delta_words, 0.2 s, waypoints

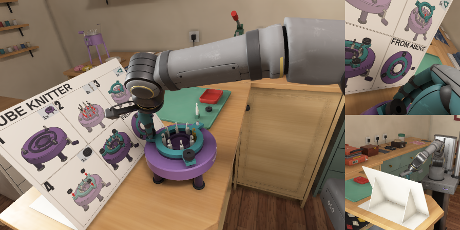R -95 303 426, 0 100 -1, -22 1 98, 19, tips 14 22 104, 17 53 105, 4 54 105. Base. Camera 425, -6 52 85, 99 11 0

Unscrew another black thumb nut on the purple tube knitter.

R right 1 near 1 ccw 31 close 14t501519493i500489496m500493498 B500500500
